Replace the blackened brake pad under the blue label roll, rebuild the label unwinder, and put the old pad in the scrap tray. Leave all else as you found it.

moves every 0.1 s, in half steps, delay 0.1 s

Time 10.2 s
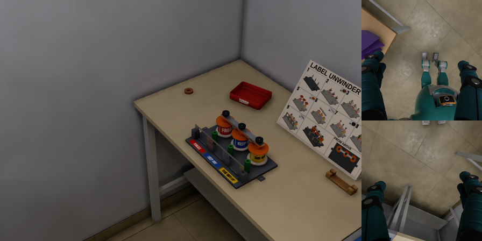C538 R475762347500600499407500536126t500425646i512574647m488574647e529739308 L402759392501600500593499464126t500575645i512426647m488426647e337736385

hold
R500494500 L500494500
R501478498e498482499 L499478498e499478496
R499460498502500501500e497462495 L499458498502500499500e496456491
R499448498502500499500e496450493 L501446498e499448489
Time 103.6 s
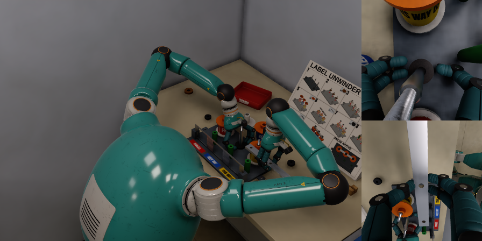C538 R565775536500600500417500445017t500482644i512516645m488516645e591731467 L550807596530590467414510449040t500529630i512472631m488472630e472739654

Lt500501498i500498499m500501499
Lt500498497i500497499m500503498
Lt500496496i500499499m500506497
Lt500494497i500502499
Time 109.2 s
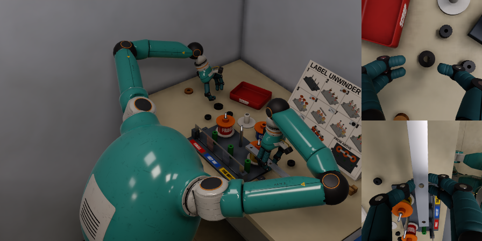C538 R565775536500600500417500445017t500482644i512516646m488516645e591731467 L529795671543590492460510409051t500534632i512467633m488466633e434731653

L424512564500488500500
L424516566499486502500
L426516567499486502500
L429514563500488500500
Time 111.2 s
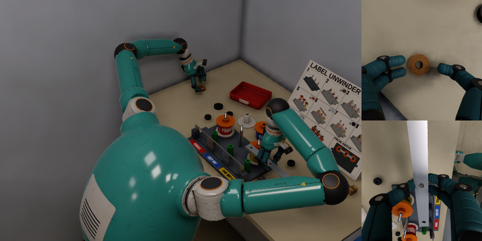C538 R565775536500600500417500445017t500482644i512516646m488516645e591731467 L514806703544590499477510403051t500534631i512466633m488466633e436734654

L500516500t500488498i500512498m500512497
hold
Lt500492499i500511499m500511499
Lt500499500i500506500m500499500
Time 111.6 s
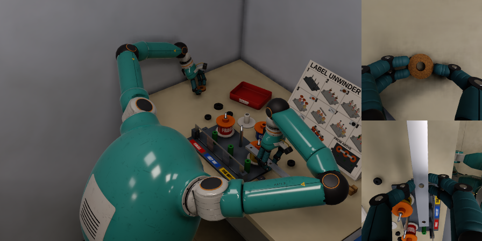C538 R565775536500600500417500445017t500482644i512516646m488516645e591731467 L514810703544590499477511403034t500526630i512475631m488475631e437736654

Lt500501500i500505500m500499500
Lt500500499i500500499m500502499
Lt500497498i500501499m500505499
Lt500494497i500503498m500507498
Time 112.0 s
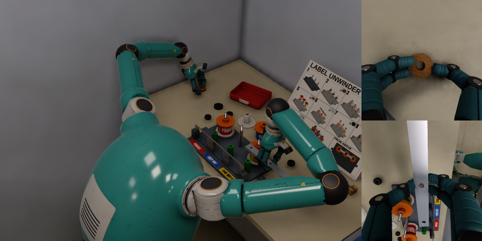C538 R565775536500600500417500445017t500482644i512516646m488516645e591731467 L514810703544590500477511403031t500526630i512481631m488474631e436736654

L500498500t500494497i500504498m500507498
L501482498t500493497i500505498m500509497
L504462495t500493498
L508444479t500496499i500500501m500508498
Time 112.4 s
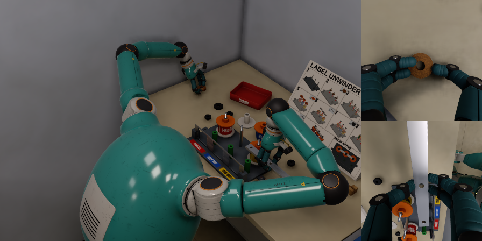C538 R565775536500600500417500445017t500482644i512516646m488516645e591731467 L514808703544590500477511403028t500524629i512485628m488474631e436735654

L513432462500502500500t500498499i500498501m500507498
L520434441499512502500t500498499
L528446423498522501500
L531460411498526499500m500506498
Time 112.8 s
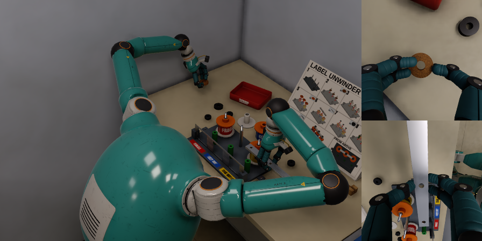C538 R565775536500600500417500445017t500482644i512516646m488516645e591731467 L517795695544590498474511404028t500525629i512484629m488475631e432731652

L532468407500524500500
L532472405500522500500
L532476405498522499500
L533476403498522499500
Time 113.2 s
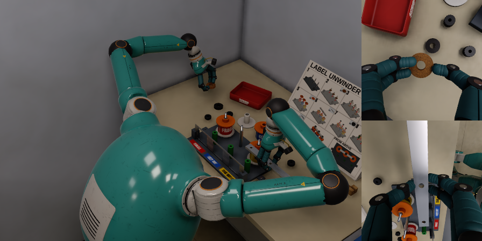C538 R565775536500600500417500445017t500482644i512516646m488516645e591731467 L524788675542590491457511410028t500525629i512484629m488475631e430729651

L533476403498520499500
L533476403498520499500
L533476403500522500500
L532476405500522500500e536492506
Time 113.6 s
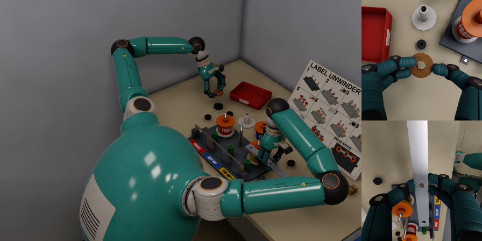C538 R565775536500600500417500445017t500482644i512516646m488516645e591731467 L531782653541590484444510418028t500525629i512484629m488475631e433729652

L532476405498520499500e540488505
L532476405498520499500
L532478405499522502500
L532476405499522502500
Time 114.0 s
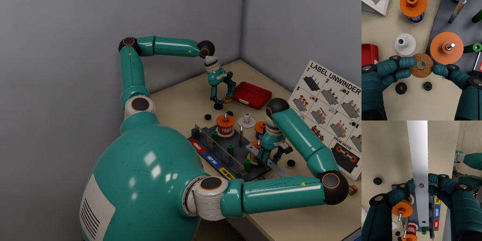C538 R565775536500600500417500445017t500482644i512516646m488516645e591731467 L538777632537590478432511428028t500525629i512484629m488475631e442727653

L533476403498522499500
L533480403498522499500
L532488405498524499500e572488493
L529502417500520500500
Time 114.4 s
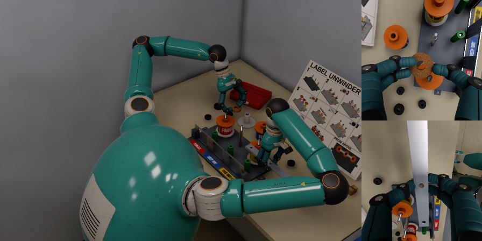C538 R565775536500600500417500445017t500482644i512516646m488516645e591731467 L545773611533590472421510440028t500525629i512484629m488475631e456726654

L523516432500514500500
L514528456
L506532479
L502522492
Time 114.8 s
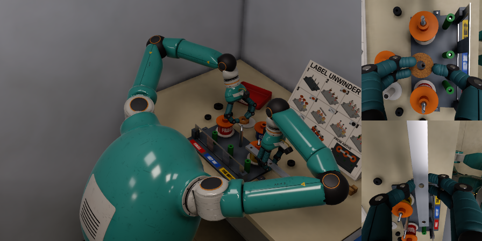C538 R565775536500600500417500445017t500482644i512516646m488516645e591731467 L550775596529590468414510449028t500525629i512484629m488475631e468726652

hold
Rt500535479
hold
L498500501
L493500509504502501500
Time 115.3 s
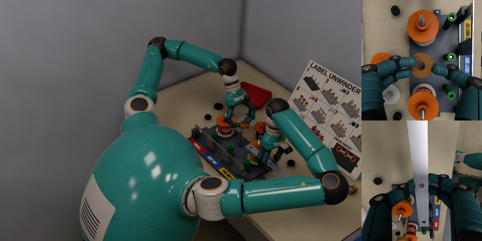C538 R565775536500600500417500445017t500482644i512516646m488516645e591731467 L550778595529590468415510449028t500525629i512484629m488475631e469727652

L492502514506502502500
L495510511506500502500
L496522505
L498530501
